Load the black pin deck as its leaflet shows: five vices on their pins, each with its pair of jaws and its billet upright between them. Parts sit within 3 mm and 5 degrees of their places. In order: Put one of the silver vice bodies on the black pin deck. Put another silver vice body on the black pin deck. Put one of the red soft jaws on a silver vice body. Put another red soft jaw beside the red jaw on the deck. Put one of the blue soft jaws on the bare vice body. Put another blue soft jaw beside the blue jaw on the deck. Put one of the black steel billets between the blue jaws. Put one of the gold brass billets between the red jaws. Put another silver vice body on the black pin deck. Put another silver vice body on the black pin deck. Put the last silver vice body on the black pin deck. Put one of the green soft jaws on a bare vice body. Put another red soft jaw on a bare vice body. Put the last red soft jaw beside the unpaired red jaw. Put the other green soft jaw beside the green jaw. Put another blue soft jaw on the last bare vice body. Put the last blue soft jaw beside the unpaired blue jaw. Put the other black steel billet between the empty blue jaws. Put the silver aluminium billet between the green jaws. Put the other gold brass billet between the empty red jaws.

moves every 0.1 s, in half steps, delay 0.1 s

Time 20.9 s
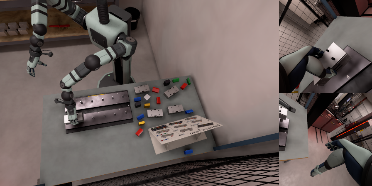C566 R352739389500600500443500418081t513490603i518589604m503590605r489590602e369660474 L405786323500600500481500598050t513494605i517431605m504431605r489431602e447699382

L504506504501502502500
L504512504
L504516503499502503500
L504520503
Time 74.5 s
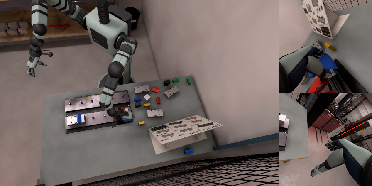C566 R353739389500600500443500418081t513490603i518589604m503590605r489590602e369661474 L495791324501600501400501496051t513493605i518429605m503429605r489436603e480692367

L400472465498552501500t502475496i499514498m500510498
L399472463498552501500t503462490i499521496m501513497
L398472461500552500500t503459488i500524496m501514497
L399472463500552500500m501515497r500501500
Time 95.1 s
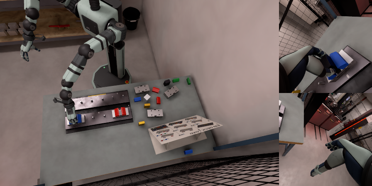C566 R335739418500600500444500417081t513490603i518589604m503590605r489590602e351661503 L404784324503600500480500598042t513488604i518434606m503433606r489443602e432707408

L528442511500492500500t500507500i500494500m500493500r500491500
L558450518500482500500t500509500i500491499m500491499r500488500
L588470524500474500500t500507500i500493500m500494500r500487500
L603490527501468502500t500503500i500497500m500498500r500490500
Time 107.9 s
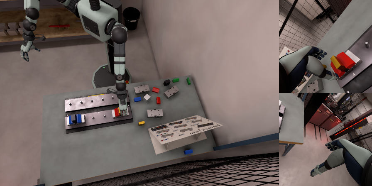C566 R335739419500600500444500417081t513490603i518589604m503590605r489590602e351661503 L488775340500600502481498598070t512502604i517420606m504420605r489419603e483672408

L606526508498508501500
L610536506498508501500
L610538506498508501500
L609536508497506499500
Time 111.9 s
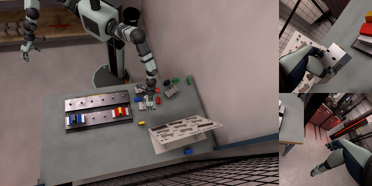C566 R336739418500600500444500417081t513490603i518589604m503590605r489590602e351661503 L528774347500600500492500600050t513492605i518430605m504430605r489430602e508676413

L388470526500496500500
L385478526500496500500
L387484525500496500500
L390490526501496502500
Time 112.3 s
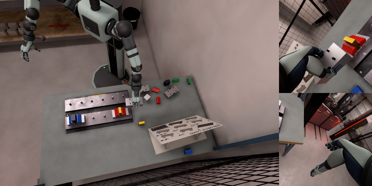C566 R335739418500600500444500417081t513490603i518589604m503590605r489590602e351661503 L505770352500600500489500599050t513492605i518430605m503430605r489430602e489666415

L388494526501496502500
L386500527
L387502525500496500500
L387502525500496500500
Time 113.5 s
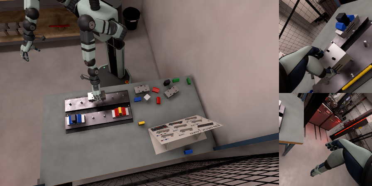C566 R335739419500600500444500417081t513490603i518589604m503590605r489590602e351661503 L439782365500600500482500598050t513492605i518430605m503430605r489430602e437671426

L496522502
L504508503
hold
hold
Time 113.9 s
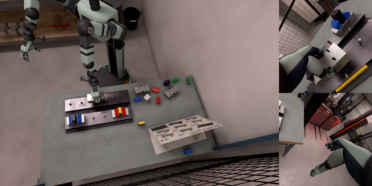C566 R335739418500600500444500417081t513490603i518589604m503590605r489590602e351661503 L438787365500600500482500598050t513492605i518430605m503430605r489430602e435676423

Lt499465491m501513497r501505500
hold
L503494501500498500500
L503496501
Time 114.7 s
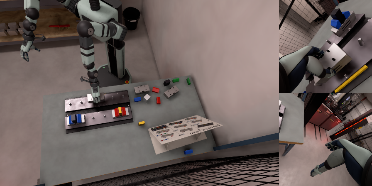C566 R335739418500600500444500417081t513490603i518589604m503590605r489590602e351661503 L438789365499600500482500598050t511492604i518430605m504430605r490429602e435677422

L501524502498500501500t503464490i499519497
L501524502t503462490i499520497m500514497
L502526504
L501524502
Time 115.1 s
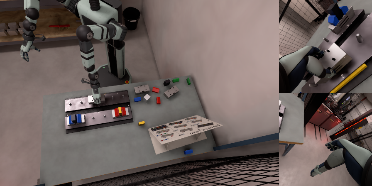C566 R335739418500600500444500417081t513490603i518589604m503590605r489590602e351661503 L438796365499600499482500598050t512492604i518430605m504430605r490429602e433683418

L501518502
L501508502
hold
hold
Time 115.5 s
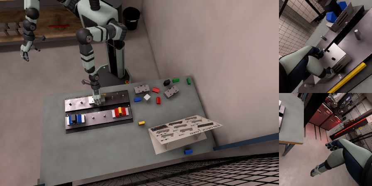C566 R335739419500600500444500417081t513490603i518589604m503590605r489590602e351661503 L438799365499600499481500598050t512492604i518430605m504430605r490429602e432686417

hold
L501502502t502470494i499515498m500511498
Lt500490500i500505500m500504500r500501500
L501500502t500501500i500499500m500499500r500499500
hold
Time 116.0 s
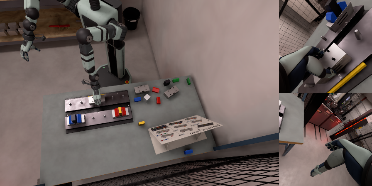C566 R335739419500600500444500417081t513490603i518589604m503590605r489590602e351661503 L438799365499600499482501598051t512494605i517430605m504429605r490429602e432686417

L502498504i500499500m500499500r500499500
L502496504t500502500i500497500m500496500r500496500
L502488504t500505500i500494500m500494500r500494500
L501474502t500508500i500491500m500491500r500491500
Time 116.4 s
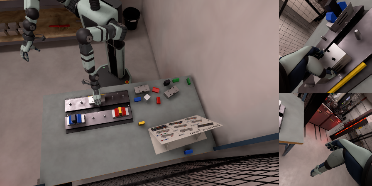C566 R335739418500600500444500417081t513490603i518589604m503590605r489590602e351661503 L438799365499600499482500598056t512496604i517427606m504427605r490426603e433686417

L504448500t501507500i500490500m500491500r500491500
L513422496i500494500m500495500
L534410488t500501500i500499500m500499500r500498500
L553412476t500499500i500502500r500501500
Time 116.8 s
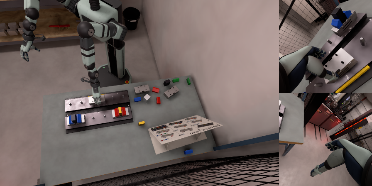C566 R335739419500600500444500417081t513490603i518589604m503590605r489590602e351661503 L439786364499600499482501598074t513503604i518417606m504418606r490417603e436677421

L574430461502498499500i500503500m500502500r500502500
L591454453
L602476449500498500500
L605490455500496500500
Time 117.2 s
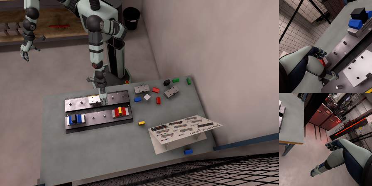C566 R335739419500600500444500417081t513490603i518589604m503590605r489590602e351661503 L455773356499600500481500598070t513502604i517420606m504419606r490418603e450667421

L610494470
L614494491
L613494516498498501500
L607494536499496498500
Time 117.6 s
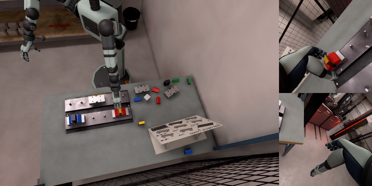C566 R335739418500600500444500417081t513490603i518589604m503590605r489590602e351661503 L479772350499600500479500598070t513502604i517420606m504419606r490419603e466666415

L602494557499496498500
L592494568
L583496577500498500500e553484525
L578498586e529488519
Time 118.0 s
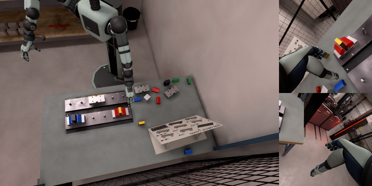C566 R335739418500600500444500417081t513490603i518589604m503590605r489590602e351661503 L500772362499600499477501597070t513502604i517420606m504419606r490419603e481663418

L572502591500498500500e514496506
L568508591500498500500e516506492
L565526591e531526473
L561546582500498500500e556546459
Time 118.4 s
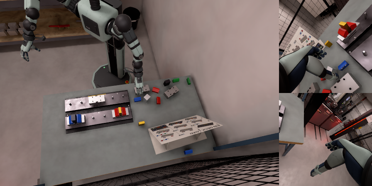C566 R335739419500600500444500417081t513490603i518589604m503590605r489590602e351661503 L515773380499600499475501597070t513502604i517420606m504419606r490419603e487662420

L551570566e587562459
L538586550500498500500
L524584530
L511572517
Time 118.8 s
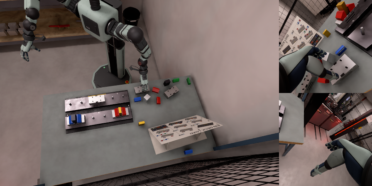C566 R336739418500600500444500417081t513490603i518589604m503590605r489590602e351661503 L524788393499600500474500596070t513502604i517420606m504419606r490419603e504674413

L502550508
L497530504
L497512504
hold
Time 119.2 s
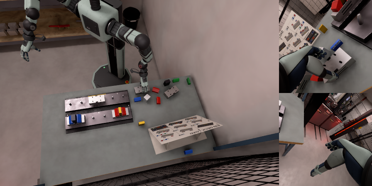C566 R335739418500600500444500417081t513490603i518589604m503590605r489590602e351661503 L525798394499600500474500596070t513502604i517420606m504419606r490419603e514684410

L501498502
hold
L499500503
L499506503
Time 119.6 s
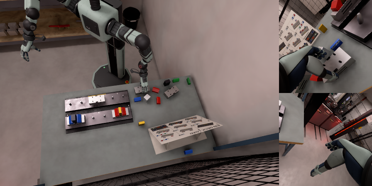C566 R336739418500600500444500417081t513490603i518589604m503590605r489590602e351661503 L525798394499600500474500596070t513502604i517420606m504419606r490419603e515685410

L499516503
L501528502500498500500
L501536502t500498500m500501500
L499530503t500495500i500504500m500505500r500504500
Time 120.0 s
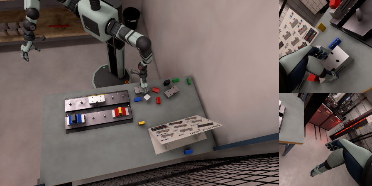C566 R335739418500600500444500417081t513490603i518589604m503590605r489590602e351661503 L525803394499600500473500596070t513502604i517420606m504420606r490419603e517688410

L499518503t500491500i500507500m500508500r500507500
L499508503t500489500i500510500m500510500r500510500
Lt500489500i500510500m500511500r500511500
Lt500499500i500502500m499500500r500506500
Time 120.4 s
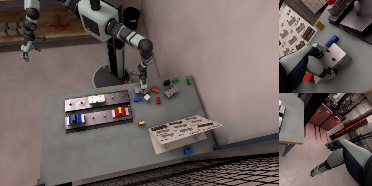C566 R336739418500600500444500417081t513490603i518589604m503590605r489590602e351661503 L525807394499600500473500596054t513494605i517428606m504428606r490427603e520693409

Lt501484499i500505500m500503499r500501499
Lt502468494i500514499m500507498r500503499
Lt504456487i500521496m500512497r500505499
Lt503459488r500506500
L499496503t503457486i499525495m500515497r500507500
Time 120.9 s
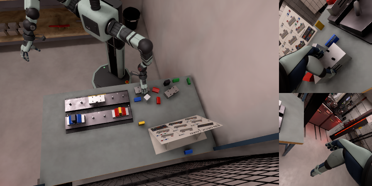C566 R335739418500600500444500417081t513490603i518589604m503590605r489590602e351661503 L525807394499600500473500596050t513492605i518429606m504429605r489428602e520693409

L499486503
L498470501
L493442499
L482418495t503459486i500524496
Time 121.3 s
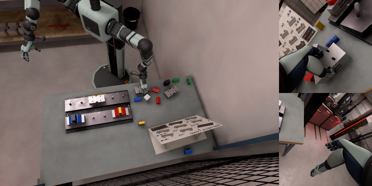C566 R336739418500600500444500417081t513490603i518589604m503590605r489590602e351661503 L525805394499600500473500596050t513491605i517429605m503429605r489429602e518691409

L462404483t502460487i500523496m501514497
L442408468499502498500t501462488i500522496m501513497
L424432455t501463489
L413456447500502500500i500521497m501513498r501505499
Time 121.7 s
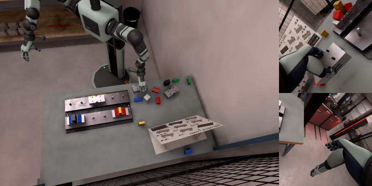C566 R336739419500600500444500417081t513490603i518589604m503590605r489590602e351661503 L518788389500600500473500596050t514491605i517429605m503429605r489429602e500674411

L407476443t500464490
L405486442500502500500
L402490446500502500500
L399490450498502501500
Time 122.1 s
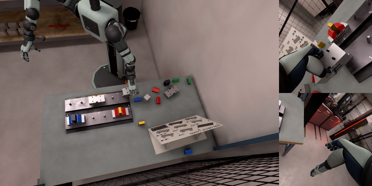C566 R335739418500600500444500417081t513490603i518589604m503590605r489590602e351661503 L499783377500600500475500597050t514491605i517429605m504429605r489429602e471670410

L399488454498502501500
L398488457500502500500
L395490458500502500500
L395490463
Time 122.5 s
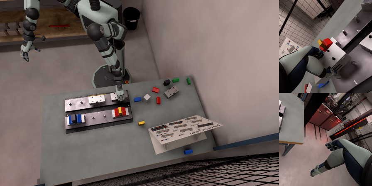C566 R335739418500600500444500417081t513490603i518589604m503590605r489590602e351661503 L477782366500600500477500597050t513491605i517429605m504429606r489429602e448673415

L391490469498502501500e452510530
L391488474e473502522
L393488477498502501500e490500512
L390488481e497502504
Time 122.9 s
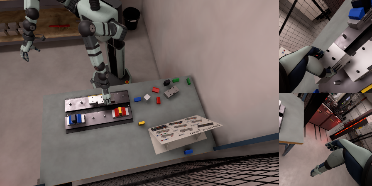C566 R335739418500600500444500417081t513490603i518589604m503590605r489590602e351661503 L455782359500600500478500598050t513491605i517429605m504429606r489429602e437675422

L389488488e495508498
L386488492498502501500e484514499
L387490498t499464490i500520497e479520499
L390490503500502500500e479526497
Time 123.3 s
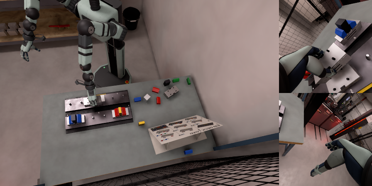C566 R335739418500600500444500417081t513490603i518589604m503590605r489590602e351660503 L431781355499600500479500598050t513491605i517429605m504429606r489429602e435676423

L388490509e478530495
L396494511e476536492
L414508511e475544486
L439522508e478548482
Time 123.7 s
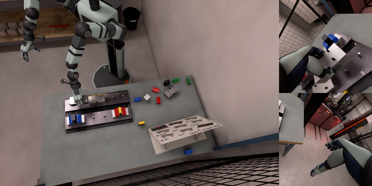C566 R335739418500600500444500417081t513490603i518589604m503590605r489590602e351661503 L407781356500600500480500598050t512491605i517429605m504429606r490428602e431681423

L470526503e486542480
L490520503e496530482
hold
L504496503t502465490m500513497r500506500
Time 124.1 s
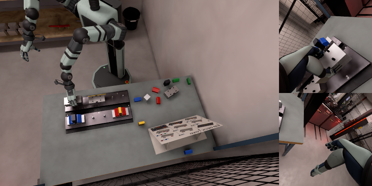C566 R335739418500600500444500417081t513490603i518589604m503590605r489590602e351661504 L398787357500600500480500598050t512491605i517429605m504429606r490428602e428689419

hold
hold
hold
hold
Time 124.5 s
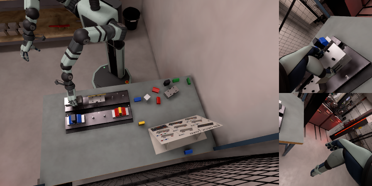C566 R335739419500600500444500417081t513490603i518589604m503590605r489590602e351661504 L398787357500600500480500598050t512491605i517429605m503429605r489428602e428689419

L505494502
L505494502
L505494502
hold
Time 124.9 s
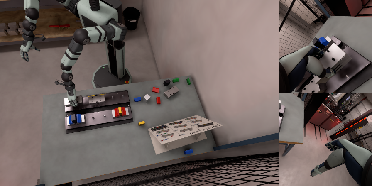C566 R335739418500600500444500417081t513490603i518589604m503590605r489590602e351661504 L399787357500600500480500598050t512491605i517429605m503429605r489428602e428689419

hold
hold
L502498504
L501504506
L501510506
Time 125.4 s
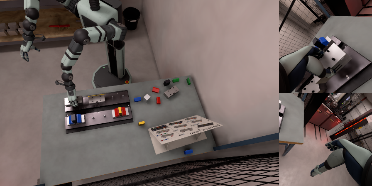C566 R335739418500600500444500417081t513490603i518589604m503590605r489590602e351661504 L399788357500600500480500598050t512491605i517429605m503429605r489428602e428690419

L500516504
L502522504
L501524502501500502500
L503526501
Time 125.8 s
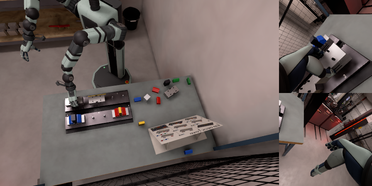C566 R335739418500600500444500417081t513490603i518589604m503590605r489590602e351661503 L399793357500600500480500598050t512492605i517429605m503429605r489428602e427694417

L504526503500500500500
L504522503
L503512501t503463490
L503502501
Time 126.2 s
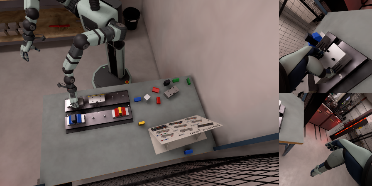C566 R335739418500600500444500417081t513490603i518589604m503590605r489590602e351661504 L399799357499600501480499598050t512492604i517429605m503429605r489428602e426697416

hold
L503500501
hold
L503494501
hold
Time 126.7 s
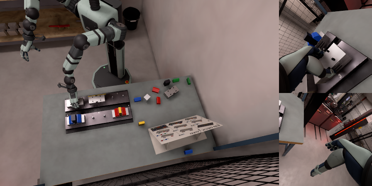C566 R335739419500600500444500417081t513490603i518589604m503590605r489590602e351661503 L399799357499600500480500598050t512492605i517430605m503429605r489429602e426698416

hold
hold
L504494503
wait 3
Lt502465491i500518497m501511498
L503500501t501482498i500509499m500506499r500502500
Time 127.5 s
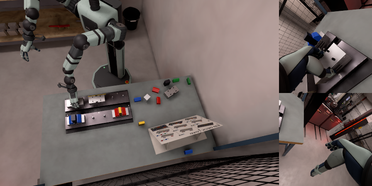C566 R335739418500600500444500417081t513490603i518589604m503590605r489590602e351661503 L399799357499600500480500598050t513492605i517430605m503429605r489429602e426697416

L503502501t500501500i499500500m499500500r500499500
Li500499500m500499500
Li500499500m500499500r500499500
Lt500499500i500499500m500499500r500499500
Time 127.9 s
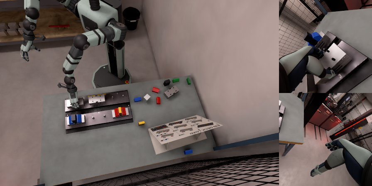C566 R335739419500600500444500417081t513490603i518589604m503590605r489590602e351661503 L399799357499600500480500598054t513495604i517428605m503428605r489428602e426698416

Lt500501500i500498500m500498500r500498500
Lt500504499i500495500m500495500r500495500
Lt500508499i500492500m500492500r500492500
Lt500506500i500493500m500493500r500492500
Lt500503501m500496500r500496500
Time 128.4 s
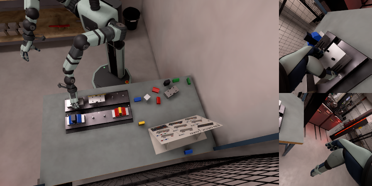C566 R335739419500600500444500417081t513490603i518589604m503590605r489590602e351661503 L399799357500600500480500598062t513498604i517423605m503423605r489423602e426698416

Lt500499501i501500500m500499500
Li500502500m500502500r500502500
Lt500498500
L501496502t500501500i500499500m500499500r501500500
L501492502r500499500
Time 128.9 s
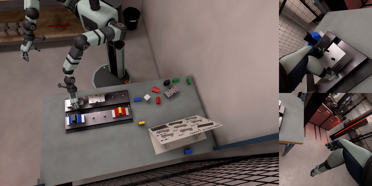C566 R335739419500600500444500417081t513490603i518589604m503590605r489590602e351661503 L399799357500600500480500598067t512500605i517421605m503421605r489420602e426698416

L503486501
L503470501
L503450501
L504440503
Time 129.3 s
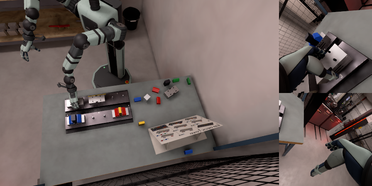C566 R335739419500600500444500417081t513490603i518589604m503590605r489590602e351661503 L399796357500600500480500598070t512502605i518420605m503419605r489419602e427696417

L502442504
L502454504
L503470501
L503484501
